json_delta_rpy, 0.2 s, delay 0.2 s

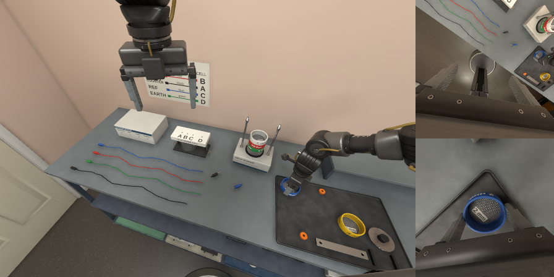R 473 -427 33, 0 0 -100, 68 -73 0, 81. L 453 59 529, 0 0 -100, 0 -100 0, 110. Base. Camera 131 -7 740, 69 -6 -72, -9 -100 0

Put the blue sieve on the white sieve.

{"right": {"position": {"x": 0.6, "y": 0.8, "z": 12.6}, "grip": 0.66}}
